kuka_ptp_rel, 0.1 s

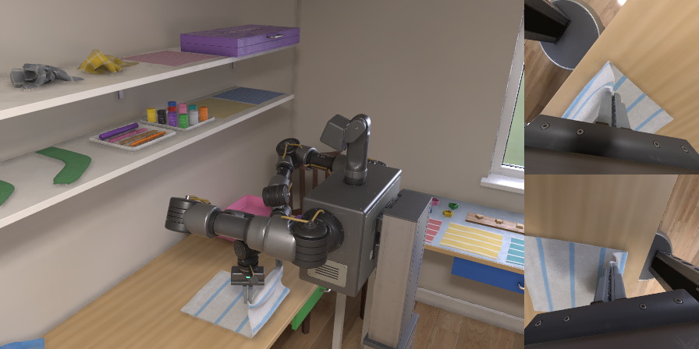R joints 90 18 -115 127 -69 -15 81, 367 -145 132, 0 0 -100, -90 -43 0, 2. L joints 91 10 -117 127 -67 -14 145, 349 110 132, -1 0 -100, 86 51 0, 3. Torso joints 791. Base. Camera -364 1251 1152, 47 -80 -38, -86 -51 2

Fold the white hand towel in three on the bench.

R: PTP_REL {A1 0.53, A2 -0.52, A3 0.32, A4 2.09, A5 -0.43, A6 1.02, A7 2.55}
R: GRIP(0.5)
L: PTP_REL {A1 0.50, A2 -1.18, A3 0.59, A4 1.81, A5 -0.56, A6 1.20, A7 2.71}
L: GRIP(1.6)
